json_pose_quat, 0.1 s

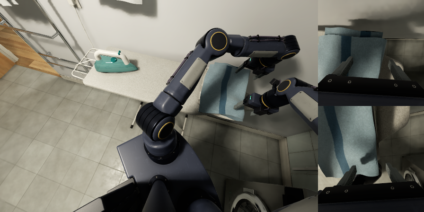R 494 95 1008, -3 17 -99, 66 -74 -15, 78. L 660 258 1010, 7 22 -97, 65 -75 -12, 94. Camera 4 56 1584, 20 39 -90, 89 -46 0
{"right": {"position": [0.494, 0.095, 1.008], "rotation": [0.084, -0.931, -0.354, -0.015], "gripper": 0.078}, "left": {"position": [0.660, 0.258, 1.010], "rotation": [0.091, -0.932, -0.344, -0.073], "gripper": 0.094}}

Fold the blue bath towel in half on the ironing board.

{"right": {"position": [0.494, 0.095, 0.987], "rotation": [0.082, -0.931, -0.354, -0.016]}, "left": {"position": [0.660, 0.257, 0.991], "rotation": [0.090, -0.932, -0.344, -0.076]}}
